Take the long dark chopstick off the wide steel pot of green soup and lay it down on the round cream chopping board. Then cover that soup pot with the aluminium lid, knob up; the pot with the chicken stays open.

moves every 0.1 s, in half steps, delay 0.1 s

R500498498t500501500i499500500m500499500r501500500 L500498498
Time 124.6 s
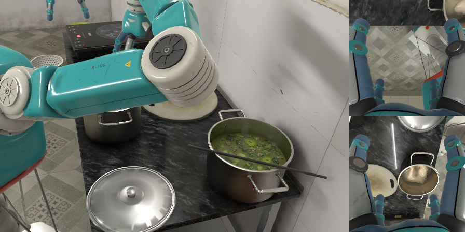C536 R486591431499600499411500546126t500427623i572500623m500572623r428500623e507558364 L424588507500600500589500455126t500573623i573500623m500427623r427500623e353547506

R506500496500498500500t500509500i491500500m500491500r509500500
R517506491500494500500t500512500i488500500m500488500r512500500
R533514483500490500500t500511500i489500500m500489500r511500500
R546520474500484500500t500508499i490500499m500490499r510500499
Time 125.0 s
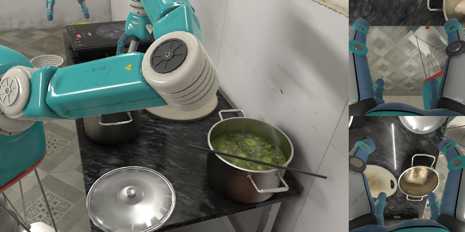C536 R489592429499600499410500543112t500437624i563500624m500563624r437500624e507559363 L424588507500600500589500455126t500573623i573500623m500427623r427500623e353547506

R558524469502478498500t500506500i490500500m500490500r510500500
R564528467502476498500t500505500i489500500m500489500r511500500
R566528467500474500500t500506500i488500500m500488500r512500500
R564528469500472500500t500507500i489500500m500489500r511500500
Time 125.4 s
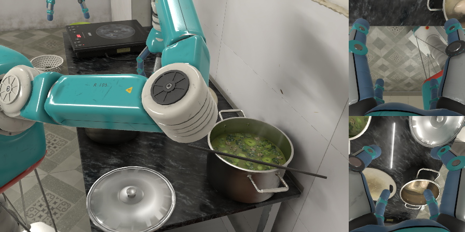C536 R504599422499600500403499525091t500445623i550500623m500550623r450500623e507570354 L424588507500600500589500455126t500573623i573500623m500427623r427500623e353548506

R562526469500472498500t500508500i489500500m500489500r511500500
R560526469500472498500t500508500i488500500m500488500r512500500
R558526471500472498500t500508500i488500500m500488500r512500500
R558524471500472498500t500508500i495500500m500495500r505500500
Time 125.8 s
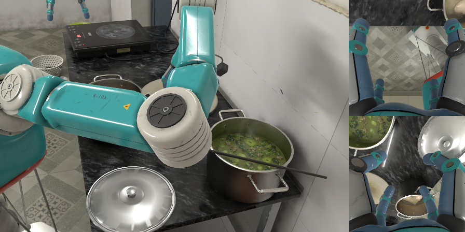C536 R518606416500600500400500503068t500455623i537500624m500537624r463500624e505576349 L424588507500600500589500455126t500573623i573500623m500427623r427500623e353548506

R558524471500472500500t500511500i495500500m500495500r505500500
R558526471500472500500t500503500i497500499m500497499r503500499
R560526469500472498500t500509498i484500495m500484495r516500495
R560526469500472498500t500504500i499500500m500499500r501500500
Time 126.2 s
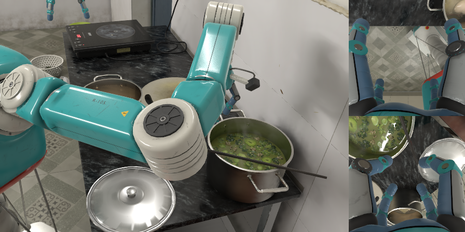C536 R531612410500600500402500482053t500463623i530500622m500530622r470500622e504578346 L424588507500600500589500455126t500573623i573500623m500427623r427500623e353548506

R562528469500472500500t500509498i490500497m500490497r510500497
R564530469500472500500t500519494i480500491m500480491r520500491
R564530469500472498500t500501500i505500501m500505501r495500501
R562530469500476498500
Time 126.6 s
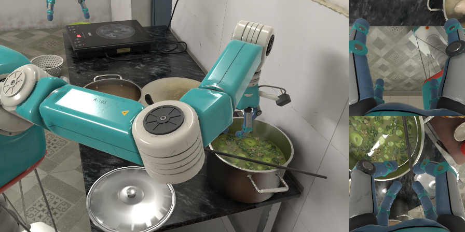C536 R546619404500600500408500462024t500478620i515500618m500515618r485500618e504578345 L424588507500600500589500455126t500573623i573500623m500427623r427500623e353548506

R552528474500482498500t500490504
R542526479500488500500
R529522486500492500500
R515518493
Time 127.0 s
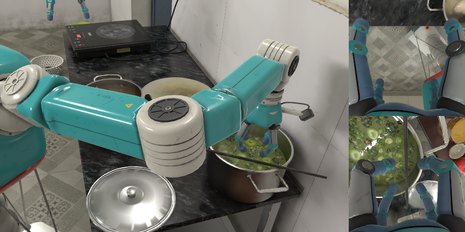C536 R556625399499600500412499452049t500468623i531500623m500531623r469500623e505576347 L424588507500600500589500455126t500573623i573500623m500427623r427500623e353548506

R506510496
R502502498
hold
hold
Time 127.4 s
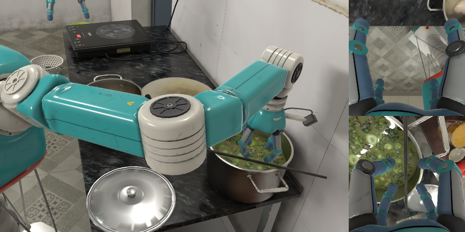C536 R557627399500600500412500452050t500468623i531500623m500531623r469500623e505576348 L424588507500600500589500455126t500573623i573500623m500427623r427500623e353548506

hold
hold
R498496498
R498494498
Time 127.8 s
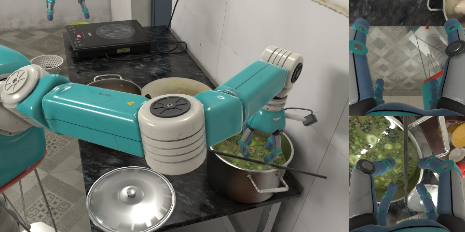C536 R556627399500600500412500452050t500468623i531500623m500531623r469500623e505576348 L424588507500600500589500455126t500573623i573500623m500427623r427500623e353548506

hold
hold
R500500500t500502499
R502506500t500506499i492500500m500492500r508500500
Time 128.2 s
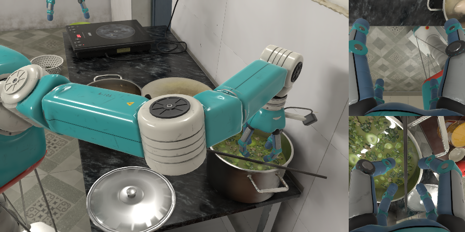C536 R556627399500600500412500452049t500468623i531500623m500531623r469500623e505576348 L424588507500600500589500455126t500573623i573500623m500427623r427500623e353548506

R502516500i490500500m500490500r510500500
R502522500t500504500i496500500m500496500r504500500
R502526502t500504500i495500500m500495500r505500500
R502524500
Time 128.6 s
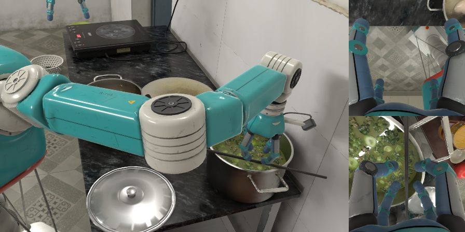C536 R557632399500600500412500452037t500474623i525500623m500525623r475500623e505576348 L424588507500600500589500455126t500573623i573500623m500427623r427500623e353548506

R500520500t500504500
R498514498t500503499i495500498m500495498r505500498
R498508498t500502500i499500500m500499500r501500500
R500504498t500503499i494500498m500494498r506500498
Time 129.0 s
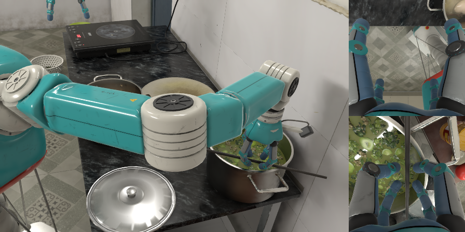C536 R557636399500600500412500452029t500478622i520500622m500520622r480500622e505575348 L424588507500600500589500455126t500573623i573500623m500427623r427500623e353548506

Rt500500501i501500501m500501501r499500501
Rt500503499i494500498m500494498r506500498
Rt500502501i499500501m500499501r501500501
Rt500503501i497500501m500497501r503500501
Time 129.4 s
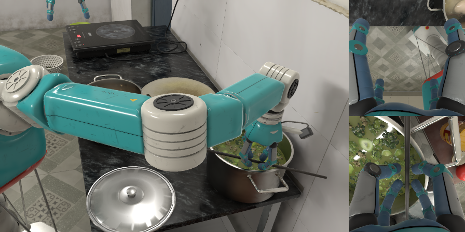C536 R557636399500600500412500452023t500480622i517500622m500517622r483500622e505575348 L424588507500600500589500455126t500573623i573500623m500427623r427500623e353548506

Rt500503501
Rt500504501i496500501m500497501r504500501
Rt500505500i495500500m500495500r505500500
Rt500505500i495500500m500495500r505500500
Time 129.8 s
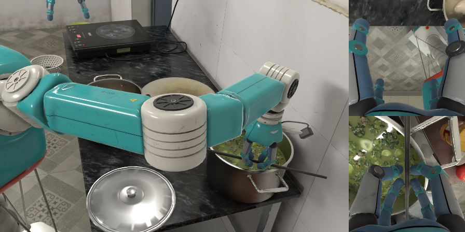C536 R557636399500600500412500452019t500484624i516500623m500516623r484500623e505575348 L424588507500600500589500455126t500573623i573500623m500427623r427500623e353548506

Rt500506500i494500500m500494500r506500500
Rt500506500i494500500m500494500r506500500
Rt500503498i495500497m500495497r505500497
Rt500507494i488500492m500488492r512500492
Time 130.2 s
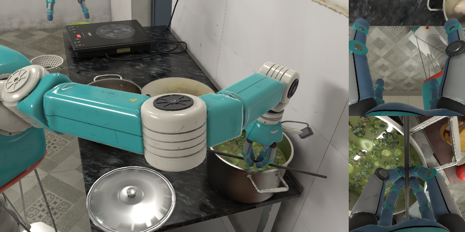C536 R557636399500600500412500452010t500488624i512500625m500512624r488500624e505575348 L424588507500600500589500455126t500573623i573500623m500427623r427500623e353548506

Rt500512491i481500487m500481487r518500487
Rt500513492i481500488m500481488r519500488
Ri483500489r518500489
Rt500511494
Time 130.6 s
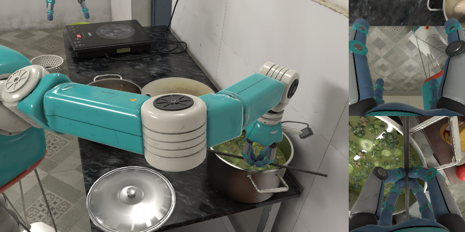C536 R557636399500600500412500452007t500490622i510500622m500510622r490500622e505575348 L424588507500600500589500455126t500573623i573500623m500427623r427500623e353548506

hold
hold
R498480500
R496466504502500498500
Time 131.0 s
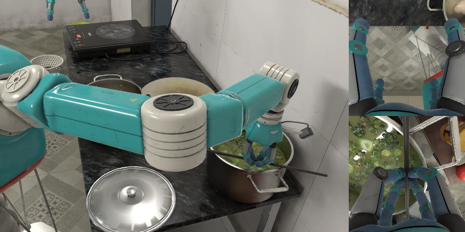C536 R557635399500600500412500452007t500490622i510500622m500510622r490500622e505575348 L425588507500600500589500455126t500573623i573500623m500427623r427500623e353548506

R482464523
R466470547
R455476572
R450482584
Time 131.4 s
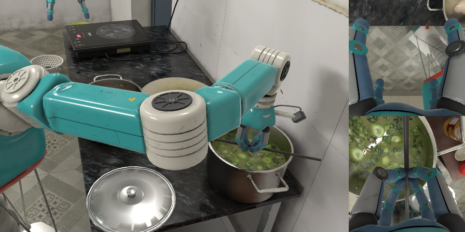C536 R551628409501600501412501452007t500490622i510500622m500510622r490500622e506574351 L424588507500600500589500455126t500573623i573500623m500427623r427500623e353548506

R455488592
R461490595
R470488601
R476488602
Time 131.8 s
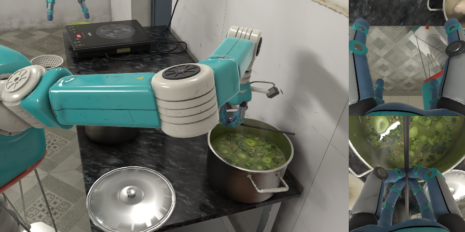C536 R542626430501600500412501452007t500490622i510500622m500510622r490500622e510567364 L424588507500600500589500455126t500573623i573500623m500427623r427500623e353548506

R480492602
R482494602
R482498602
R480504600
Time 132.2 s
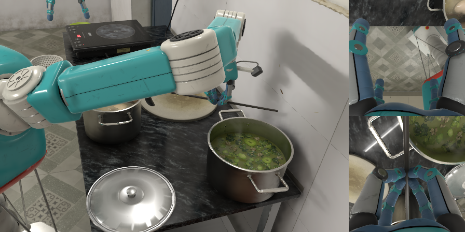C536 R538626450501600500412501452007t500490622i510500622m500510622r490500622e513563379 L424588507500600500589500455126t500573623i573500623m500427623r427500623e353547506

R474510598e495490595
R469516597e491498593
R465522595502500500500e487504591 L498496498
R463530589
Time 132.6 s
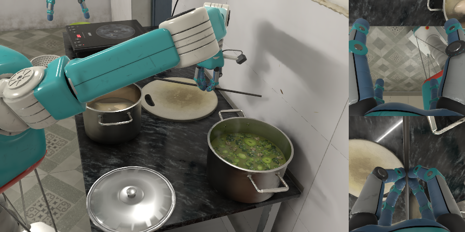C536 R531630475500600500412500452007t500490622i510500622m500510622r490500622e511561406 L424588507500600500589500455126t500573623i573500623m500427623r427500623e353548506

R463534587
R461540587
R463544585
R466548581
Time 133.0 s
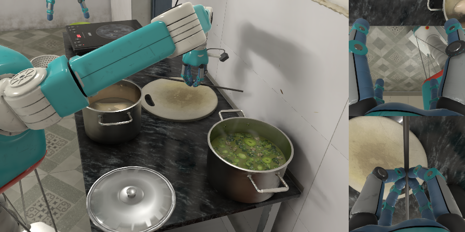C536 R523638492501600500412501452007t500490622i510500622m500510622r490500622e507565420 L424588507500600500589500455126t500573623i573500623m500427623r427500623e353547506

R468552579
R472558574500500500500
R477558560
R484556545
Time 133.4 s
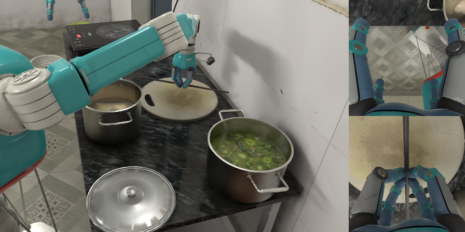C536 R516651509500600500412500452007t500490622i510500622m500510622r490500622e499577439 L424588507500600500589500455126t500573623i573500623m500427623r427500623e353547506

R492544527502500500500
R495530510
R498512502
hold
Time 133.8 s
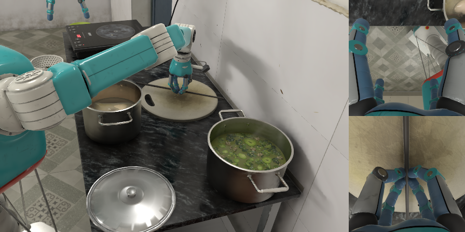C536 R514660514500600500412500452007t500490622i510500622m500510622r490500622e493587447 L424588507500600500589500455126t500573623i573500623m500427623r427500623e353547506

R500498498
hold
hold
hold
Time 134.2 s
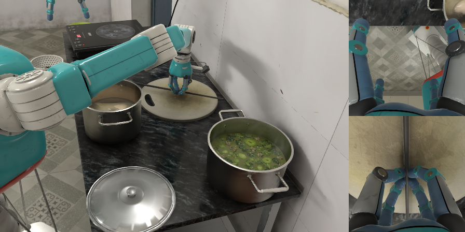C536 R515661514500600501412501452007t500490622i510500622m500510622r490500622e493587447 L424588507500600500589500455126t500573623i573500623m500427623r427500623e353548506

R498498498
R498502498
R500508498
R500510498
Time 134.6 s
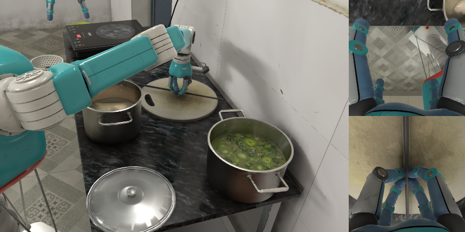C536 R514662514500600501412501452007t500490622i510500622m500510622r490500622e493588447 L424588507500600500589500455126t500573623i573500623m500427623r427500623e353548506

R500508498
R500506498
R500508498
R500496498
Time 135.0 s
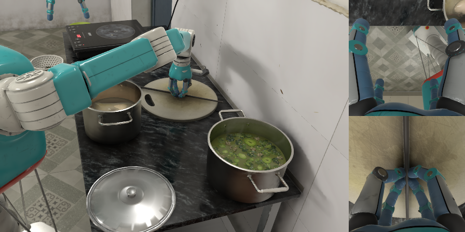C536 R514664514501600501412501452007t500490622i510500622m500510622r490500622e493589447 L424588507500600500589500455126t500573623i573500623m500427623r427500623e353547506

hold
hold
hold
hold
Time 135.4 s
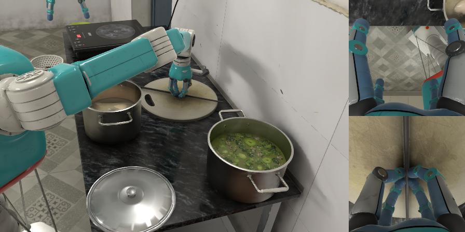C536 R515664514500600501412501452007t500490622i510500622m500510622r490500622e493589447 L424588507500600500589500455126t500573623i573500623m500427623r427500623e353548506

hold
Ri484500491m500483490r517500490
R498496500t500505498i492500496m500492496r508500496
Rt500499500i501500500m500500501r500500501
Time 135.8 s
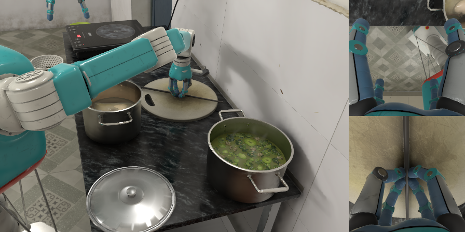C536 R515663514501600501412501452007t500489622i510500622m500510622r490500622e493589447 L424588507500600500589500455126t500573623i573500623m500427623r427500623e353548506

Rt500498500i501500500m500501500r498500500
R500498498t500497500i502500500m500503500r497500500
Rt500497499i503500499m500504499r497500499
Rt500495500i506500500m500506500r494500500
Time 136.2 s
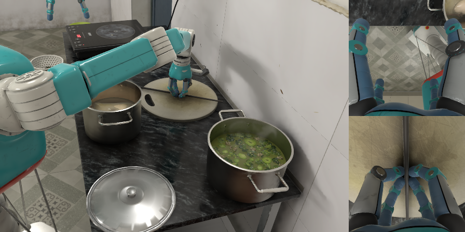C536 R514663514500600501412501452014t500486622i513500622m500513622r487500623e493589447 L424588507500600500589500455126t500573623i573500623m500427623r427500623e353548506

Rt500494500i507500500m500507500r493500500
Rt500496501i505500501m500507501
Rm500506501
Rt500498501i503500501r497500501
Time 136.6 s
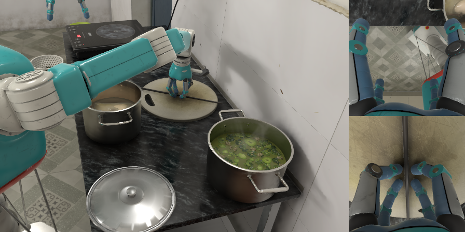C536 R514663514500600501412501452025t500481623i518500622m500519623r481500623e493589447 L424588507500600500589500455126t500573623i573500623m500427623r427500623e353548506

R500496498t500495501i507500501m500506501r496500501
R500492498t500494501i507500501m500506501
Rt500495500i507500500m500504500
R498492500t500499500i502500500m500501500r499500500
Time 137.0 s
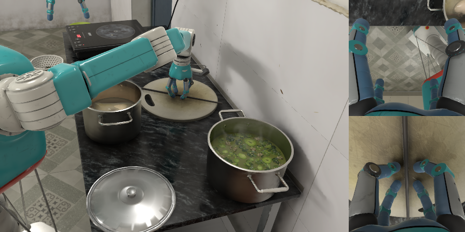C536 R515663514500600501412501452035t500476624i524500623m500525623r477500623e493589447 L424588507500600500589500455126t500573623i573500623m500427623r427500623e353548506

Ri499500500m500499500
R498496498m500498500
hold
Rm500499500
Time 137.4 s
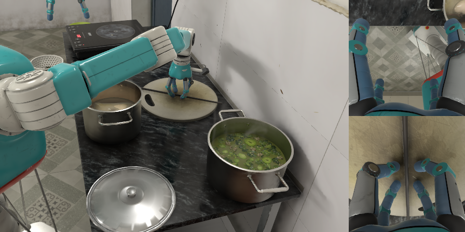C536 R514663514500600501412501452034t500476623i524500623m500524623r477500623e493588447 L424588507500600500589500455126t500573623i573500623m500427623r427500623e353548506

R500492500 L498492498
R500480500e498492498 L498482498e502494504
R498466498e498482498 L500468496e502484504
R500454498e496472498 L498456496e502472502
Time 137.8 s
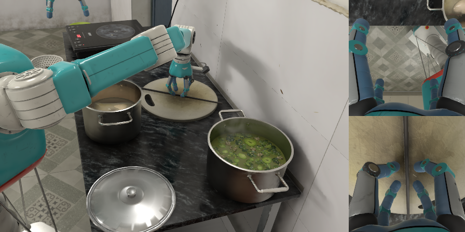C536 R515660514500600501412501452033t500476623i523500623m500523623r477500623e493588447 L424585507500600500589500455126t500573623i573500623m500427623r427500623e353547507

R500450498e494466498 L498450496e504468498
R500448498e496464498 L500448500e504468496
R498456498e494468498 L500456498e504468498
R498458498e492468501 L500456498e502466498
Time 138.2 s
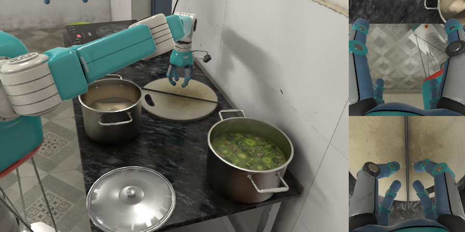C536 R515648514501600501412501452033t500476623i523500623m500523623r477500623e492579446 L424574507500600500589500455126t500573623i573500623m500427623r427500623e354538506

R498456498e492468501 L498456500e502466498
R500460498e492470501 L498460498e500466500
R500460498e492470503 L500460496e500466500
R500456498e492466503 L500456498e502464498
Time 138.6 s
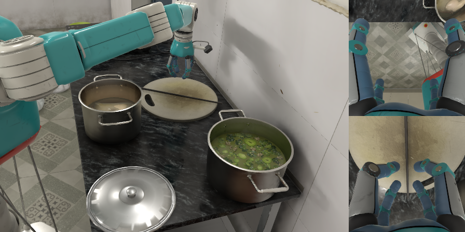C536 R515641514500600501412501452033t500476623i523500623m500523623r477500623e490573446 L424566507500600500589500455126t500573623i573500623m500427623r427500623e354532505

R498456498e492466503 L500456500e502464498
R498458498e492468503 L500458498e502464500
R500458498e490468503 L500458498e500466500
R500464498e490472505 L498464498e500468502
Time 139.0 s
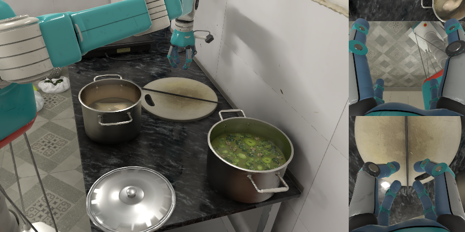C536 R515632514500600501412501452033t500476623i523500623m500523623r477500623e489566447 L424557507500600500589500455126t500573623i573500623m500427623r427500623e355524505

R500474498e490480505 L498474500e498476504
Le500490504
hold
hold
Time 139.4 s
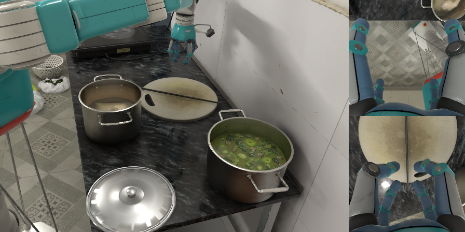C536 R515628514501600501412501452033t500476623i523500623m500523623r477500623e487561447 L424553507500600500589500455126t500573623i573500623m500427623r427500623e355519506

hold
hold
R495494482t500497500i503500500m500503500r497500500
R489492465t500493500i507500500m500507500r492500500
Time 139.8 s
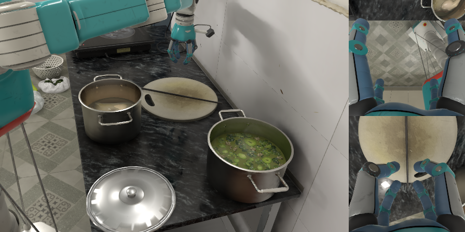C536 R514628513501600501412501452034t500476623i524500623m500524623r477500623e490560445 L424553507500600500589500455126t500573623i573500623m500427623r427500623e355519506

R487490443i507500500m500507500
R480492427
R475492418500500500500
R471492408
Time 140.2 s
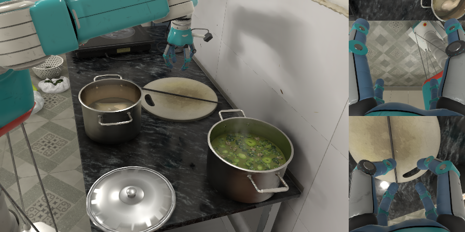C536 R511627500501600501412501452047t500470624i530500623m500530623r470500623e501552433 L424553507500600500589500455126t500573623i573500623m500427623r427500623e355519506

R470492398
R470492396
R470490396
R472492396
